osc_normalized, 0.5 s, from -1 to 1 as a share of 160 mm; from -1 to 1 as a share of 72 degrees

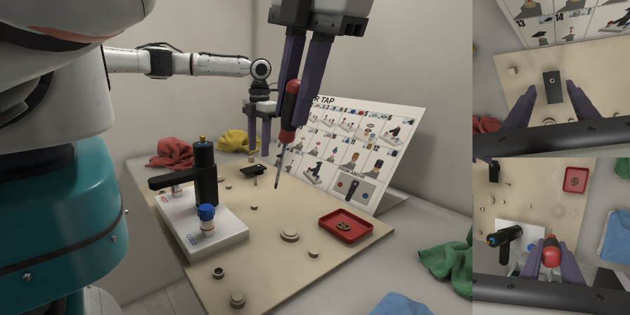R 395 -111 303, 0 21 -98, 0 -98 -21, 29. L 597 242 98, -1 0 -100, 0 -100 0, 61. Base. Camera 117 -397 382, 49 79 -36, 85 -53 -2

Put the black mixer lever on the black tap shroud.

[0.000, 0.000, 0.000, 0.000, 0.000, 0.000, 1.00, 0.002, 0.001, -0.189, 0.000, 0.000, 0.000, 0.05, 0.000, 0.000, 0.000]
